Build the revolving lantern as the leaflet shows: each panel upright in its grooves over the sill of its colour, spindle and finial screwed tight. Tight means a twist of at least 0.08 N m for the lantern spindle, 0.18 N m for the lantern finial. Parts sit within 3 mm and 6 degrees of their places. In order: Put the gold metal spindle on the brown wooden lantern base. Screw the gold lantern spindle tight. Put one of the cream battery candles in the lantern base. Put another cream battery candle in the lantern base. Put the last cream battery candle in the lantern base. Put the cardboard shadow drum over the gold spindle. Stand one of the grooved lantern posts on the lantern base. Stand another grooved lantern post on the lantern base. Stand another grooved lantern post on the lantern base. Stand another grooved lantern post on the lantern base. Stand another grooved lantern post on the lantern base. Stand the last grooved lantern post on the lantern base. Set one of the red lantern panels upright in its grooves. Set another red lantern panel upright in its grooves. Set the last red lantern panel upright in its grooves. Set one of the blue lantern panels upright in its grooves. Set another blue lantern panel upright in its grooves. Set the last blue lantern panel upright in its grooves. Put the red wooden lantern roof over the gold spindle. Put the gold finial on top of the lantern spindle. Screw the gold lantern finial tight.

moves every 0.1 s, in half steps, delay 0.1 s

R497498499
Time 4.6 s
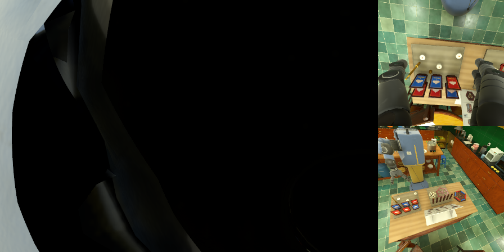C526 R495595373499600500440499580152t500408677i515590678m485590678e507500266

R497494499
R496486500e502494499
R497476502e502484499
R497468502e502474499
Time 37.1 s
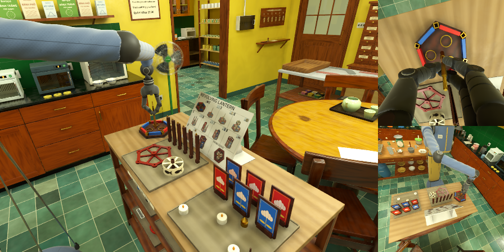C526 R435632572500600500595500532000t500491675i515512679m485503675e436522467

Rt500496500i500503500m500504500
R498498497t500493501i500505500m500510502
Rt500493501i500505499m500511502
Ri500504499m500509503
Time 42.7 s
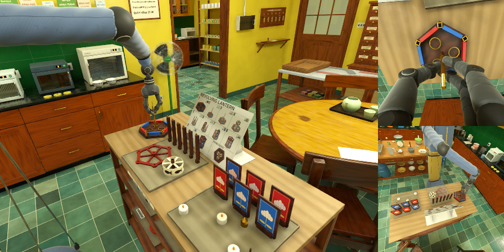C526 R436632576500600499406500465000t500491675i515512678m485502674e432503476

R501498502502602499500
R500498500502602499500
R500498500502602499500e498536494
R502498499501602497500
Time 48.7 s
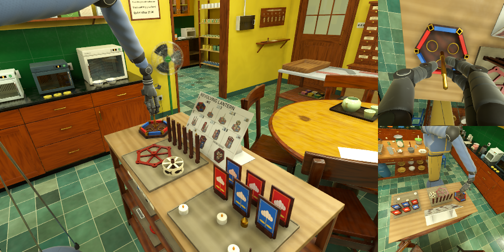C526 R434632573500600500568500426013t500482677i515518678m485517678e418473488

R498500497497446499500t500505500i500494500m500495500e515532493
R499498498500464500500t500505500i500494500m500495500e515528493
R497498499500490500500t500505500i500499500m500495500
R496496500500514500500t500501500i500498499m500499500
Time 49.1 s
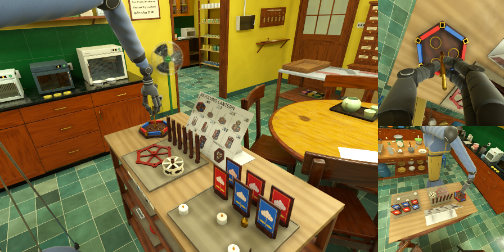C526 R434632573500600500589500454002t500488677i515513679m485511678e421476485

R492498503500538500500t500506497i500494497m500496498
R494498502500556500500t500508496i500490496m500494497e508528497
R495498503500574500500t500510495i500489496m500493497
R493498504502590499500t500511495i500488495m500494497
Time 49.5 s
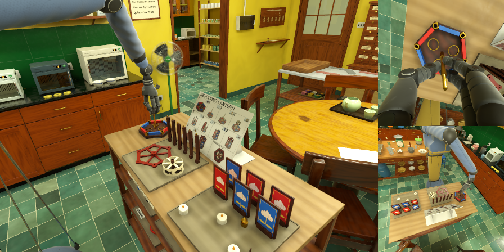C526 R434632573500600500570500429000t500490676i515513678m485506676e423478484

R493498504502600499500t500512494i500486494m500494497
R492498505500602500500t500514493i500485494m500493497
R493498507500600500500t500516492i500483493m500492496
R493498507500600500500t500516491i500483492m500492496
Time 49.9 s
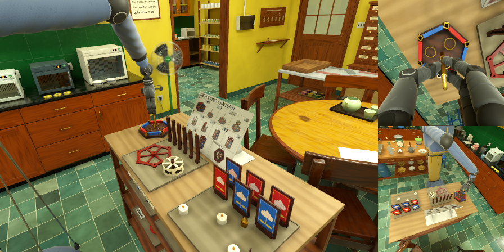C526 R434632575500600500505500400000t500491675i515512678m485503675e428487480

R494496506500602500500t500517491i500482492m500491496
R496498505502602499500i500481492
R499498506502602499500e503546498
R499496506500602500500
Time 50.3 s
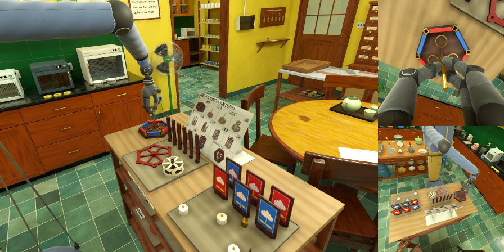C526 R435632576500600500437500423000t500492675i515512678m485502675e431497477

R499498506500602500500
R500498504502600499500
R502498503502600499500
R504498502502602499500
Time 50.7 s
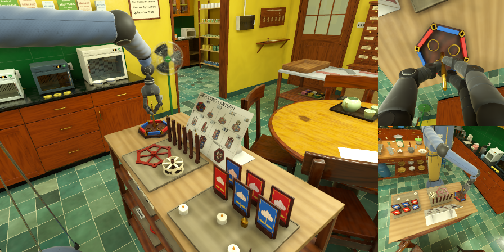C526 R436632576500600500401500486000t500492675i515512678m485502675e432506475

R504498502501602497500
R503498501501602497500e496534498
R502498499502602499500
R502498496502602499500
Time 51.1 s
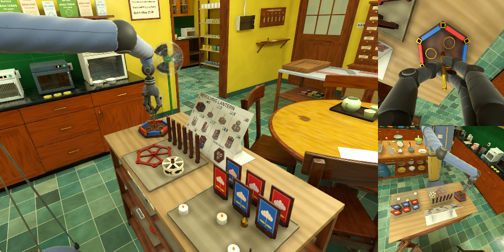C526 R437632576500600500418500557000t500492675i515512678m485502675e433513473

R504498495501600497500
R501498494501602497500
R501498494501602497500e497528492
R500498493501602497500
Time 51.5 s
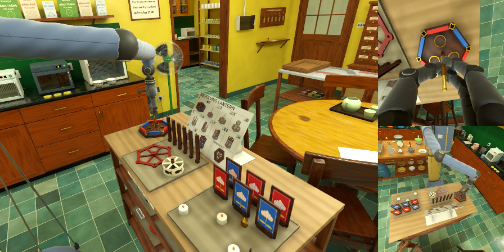C526 R437632575500600500478500597000t500492675i515512678m485502675e434521470

R499498491501602497500
R499498491502602499500
R496498490502602499500
R495498492499600498500e492522503
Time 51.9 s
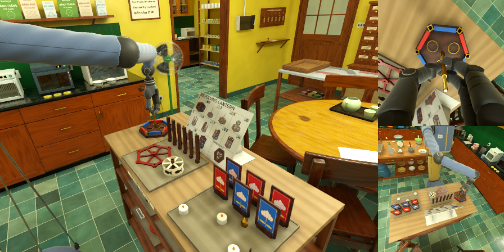C526 R437632574500600500550500587000t500492675i515512678m485502675e435527467

R494498494499588498500e495496508
R494498494499574498500t500517491i500482492e500470512
R494498494499556498500t500512494i500486494m500496498e501464509
R495498496499538498500t500500499i500496498m500506501e498470511
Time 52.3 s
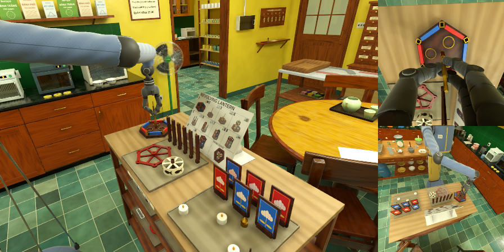C526 R436633573500600500588500548000t500493675i515512678m485502675e435526467

R498498497500522500500t500490501i500505499m500514502
R498498497t500487502i500506500m500515503
Rt500487502i500507500
Rt500494501
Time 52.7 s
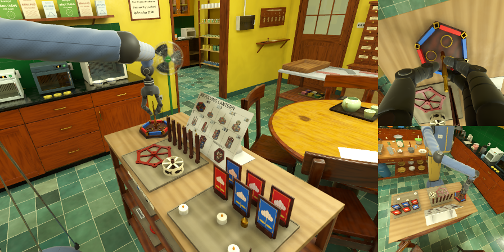C526 R436633573500600500595500531010t500483676i515516678m485515677e436522467

Rt500499500i500504500
Ri500501500
R497496502500496500500i500499500
R498496501500486500500i500498500e496486509
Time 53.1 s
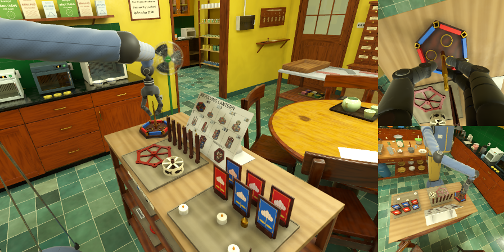C526 R436633572500600500595500531017t500480676i515521678m485518678e436522467

R500498500499470498500
R503496501500454500500e496476512
R503498501498436501500
R506496501500418500500
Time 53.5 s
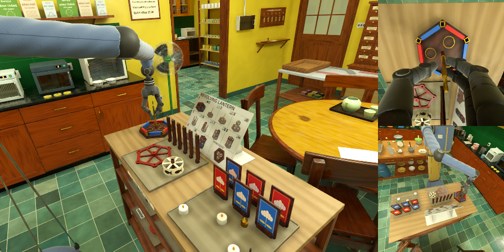C526 R437633572500600500583500555016t500480676i515519678m485519678e436518468

R504498502500406500500
R508496505498402501500e488468519
R505494508498400501500e484464524
R501496509498400501500e483468525
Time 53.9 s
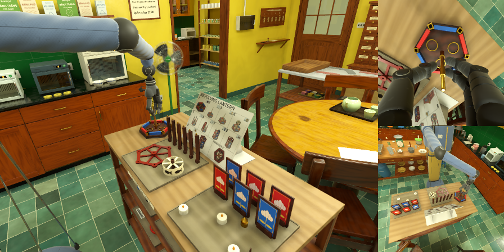C526 R438633573500600500529500596016t500480676i515519678m485519678e436512470

R499496510500400500500e484468524
R496498509500400500500
R498496508500400500500
R495496508498400501500
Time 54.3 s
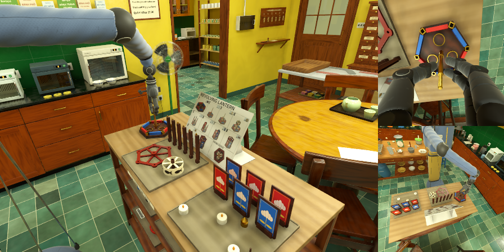C526 R438633575500600500456500590016t500480676i515519678m485519678e433504474

R493496507498400501500e477466531
R490496506500400500500
R492494505500400500500
R489496502498400501500
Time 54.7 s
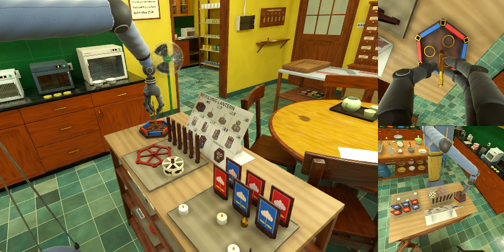C526 R437633577500600500407500536016t500480676i515519678m485519678e430496479

R489498502500400500500e474468526
R489498502500400500500e471460528
R490496499499400498500e469464529
R490494499500400500500e473470524
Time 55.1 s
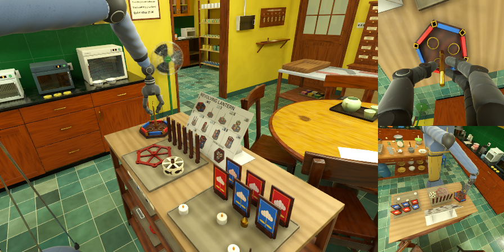C526 R436633577500600500407500464016t500480676i515519678m485519678e425487483

R491496496498400501500e472470523
R494498494498402501500e468470525
R492496495500402500500e470472524
R494496494500402500500e482484513
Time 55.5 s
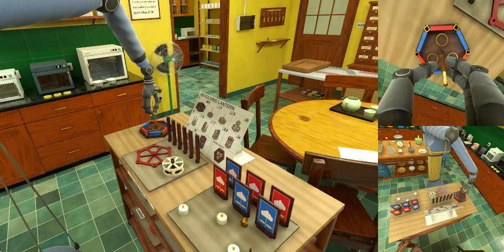C526 R435633576500600499456499410016t500480676i515519678m485519678e419478488

R496496493500404500500e494500506
R497498492498406501500e503508498
R497498492498406501500e504512500
R500498493498404501500e502506499
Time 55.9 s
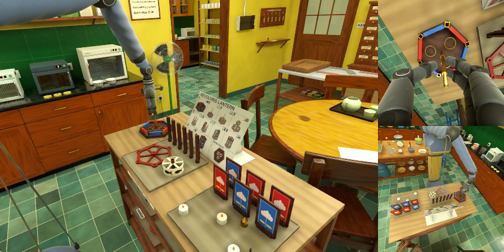C526 R434632575500600500525500403016t500480676i515519678m485519678e417474489

R500498493499406498500t500504500i500496500m500495500e503508498
R500496496499418498500t500505500i500495500e510516494
R498496497498434501500i500495500m500494500e517526489
R498498497498452501500t500505500i500495500m500494500e516532492
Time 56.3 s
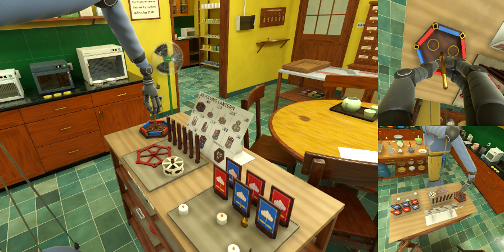C526 R435632573501600500578499438009t500484676i515516678m485515678e419474487

R499500498500468500500t500505500i500498500m500494500e511526495
R498498501500494500500i500500499m500494499
R496496500500518500500t500505500i500500499
R494496502500540500500t500503499i500496499
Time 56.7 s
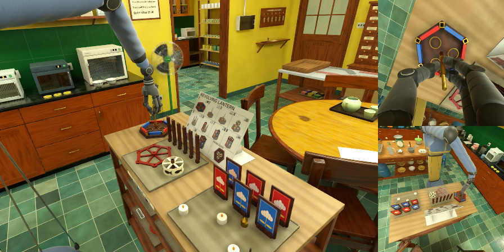C526 R435633573500600500587500451000t500488677i515514678m485508678e422477485

R495498503500560500500t500510495i500489496m500493496e508528497
R495500503502578499500t500513493i500485495m500490495
R493498504501592497500t500515492i500485494m500489495
R494498506500600500500t500515491i500484493m500490495
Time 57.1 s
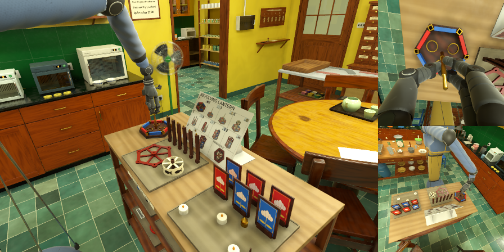C526 R435633574500600500561500421000t500491676i515513678m485504676e424481483

R493498507500600500500t500517491i500483493
R494498506502600499500t500516492m500491496
R494496506502600499500m500491496
R494498506502600499500
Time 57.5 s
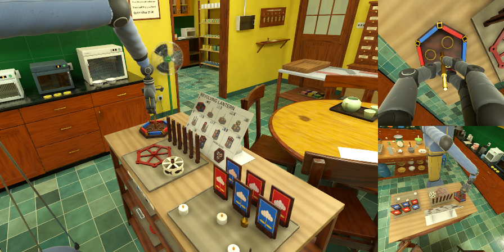C526 R435633575501600500483500401000t500492675i515512678m485502675e429490480

R497498507500602500500
R497498507502602499500
R497498507502600499500e500546500
R499498506502600499500
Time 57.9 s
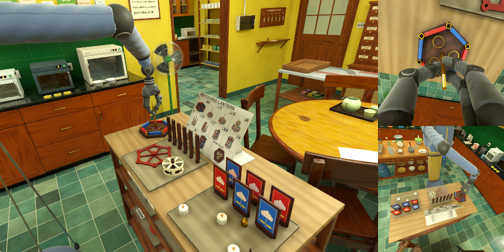C526 R436633576501600500421500439000t500491675i515512678m485502675e431501477

R500498504502600499500
R502498503502600499500
R503498501502600499500
R503498501502600499500e498536497
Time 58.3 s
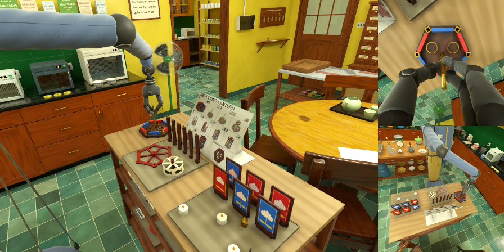C526 R437633576500600500400500509000t500491675i515512678m485502675e432509475

R503498501502600499500
R502498499501600497500
R502498496501602497500
R502498496502602496500
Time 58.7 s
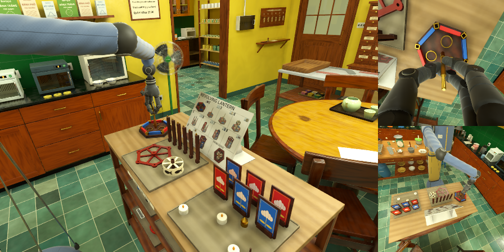C526 R438633576500600499432501573000t500492675i515512678m485502675e433516472

R501498494502600496500
R501498494502600499500e498526497
R500500493502602499500
R500498493501602497500
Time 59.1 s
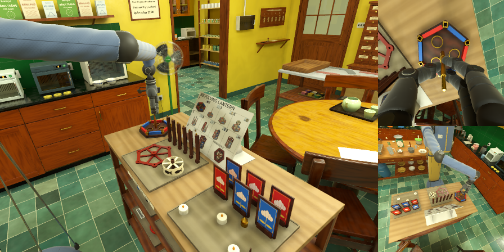C526 R438633575500600500500500600000t500492675i515512678m485502675e434522470

R497498492501600497500
R496498493501600497500
R496498493501598497500e494520499
R494498494502586499500t500517491m500490495e500492507
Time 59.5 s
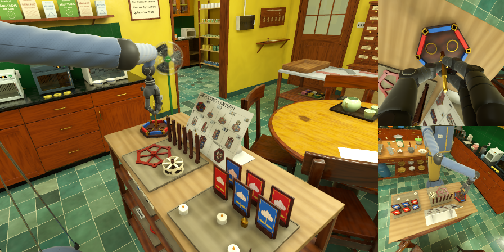C526 R437633574500600500560500580000t500492675i515511678m485502675e435528467

R496498493499572498500e500472507
R497498495499552498500t500510495i500491496m500497498e499466510
R496498498500534500500t500497499i500501499m500508501e499470513
R496498498500516500500t500488502i500508501m500515503
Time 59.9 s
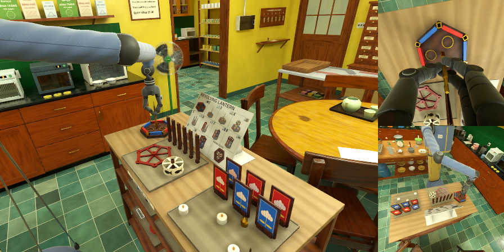C526 R437633573501600500593500536000t500493675i515509677m485503675e435524467

Rt500487502i500510501m500515503
Rt500489502i500510502
Rt500496501i500509502
hold
